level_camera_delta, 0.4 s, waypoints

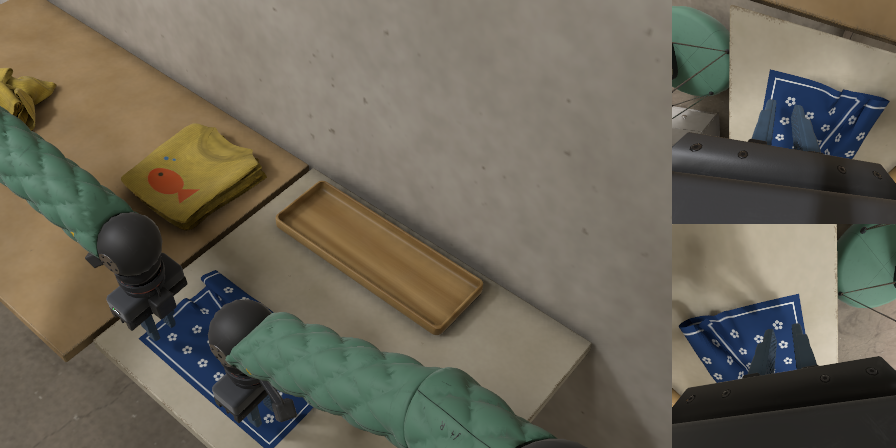R -121 1111 627, 4 100 4, -67 6 -74, 22. L -290 1112 779, 4 100 4, 66 -5 75, 22. Camera 1156, -1 75 67, 100 1 0

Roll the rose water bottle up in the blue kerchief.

R492536490495500505500 L492535491495500504500
